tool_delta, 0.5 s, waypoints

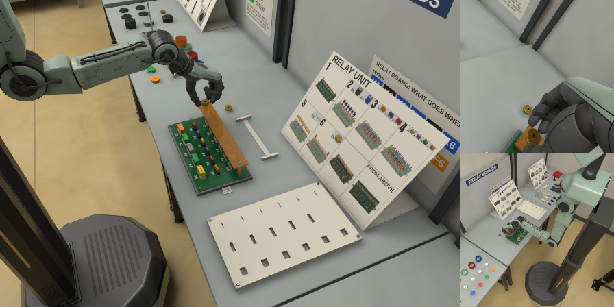R -88 691 946, 0 100 0, 83 0 55, 28, tips 19 33 148, 31 80 150, 8 80 150, -13 48 80. Base. Camera 784, 0 71 71, 100 1 0

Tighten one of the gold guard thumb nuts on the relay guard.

R499500500500501435501t500500500i500500500m500499500r500500500
